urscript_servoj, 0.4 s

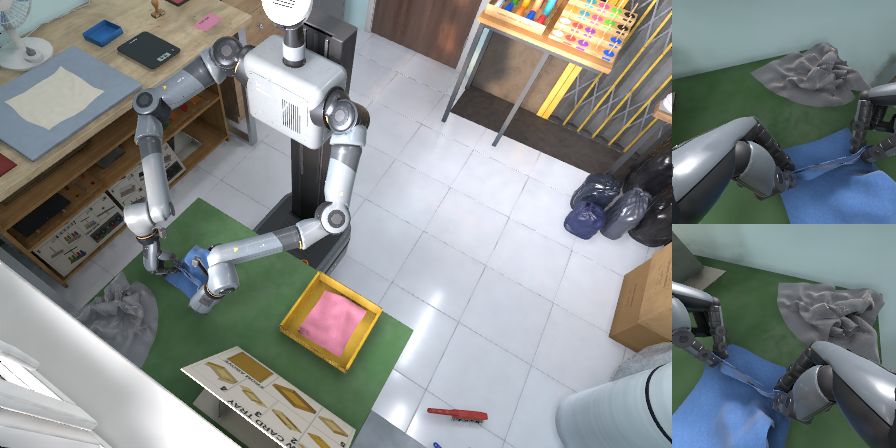R joints 61 40 -75 78 80 -48 59, 629 -48 29, -40 43 -81, 90 4 -42, 0, tips 17 34 124, 24 49 124, 6 46 124, -14 43 56. L joints 44 30 -43 73 61 -65 48, 644 78 32, -38 -45 -81, -91 2 42, 0, tips 17 -33 124, 24 -48 124, 6 -46 124, -14 -43 56. Torso joints 658. Base. Camera 894 627 1274, -48 -24 -84, -55 83 8
servoj([1.0615, 0.7008, -1.3124, 1.3549, 1.3901, -0.8352, 1.0247]) # right
rq_move(255) # right
set_thumb([0.017, 0.034, 0.124]) # right
set_index([0.024, 0.049, 0.124]) # right
set_middle([0.006, 0.046, 0.124]) # right
set_ring([-0.014, 0.043, 0.056]) # right
servoj([0.7660, 0.5222, -0.7572, 1.2729, 1.0572, -1.1380, 0.8352]) # left
rq_move(255) # left
set_thumb([0.017, -0.033, 0.124]) # left
set_index([0.024, -0.048, 0.124]) # left
set_middle([0.006, -0.046, 0.124]) # left
set_ring([-0.014, -0.043, 0.056]) # left
set_torso([0.658])
set_base([0.000, 0.000, 0.0000])

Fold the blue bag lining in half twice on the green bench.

servoj([1.0606, 0.7025, -1.3125, 1.3556, 1.3866, -0.8349, 1.0257]) # right
set_thumb([0.018, 0.049, 0.119]) # right
set_index([0.023, 0.041, 0.121]) # right
set_middle([0.006, 0.041, 0.121]) # right
servoj([0.7645, 0.5239, -0.7572, 1.2753, 1.0539, -1.1373, 0.8370]) # left
set_thumb([0.018, -0.049, 0.119]) # left
set_index([0.023, -0.041, 0.121]) # left
set_middle([0.006, -0.041, 0.121]) # left
set_ring([-0.013, -0.043, 0.056]) # left
set_base([0.000, 0.000, -0.0001])
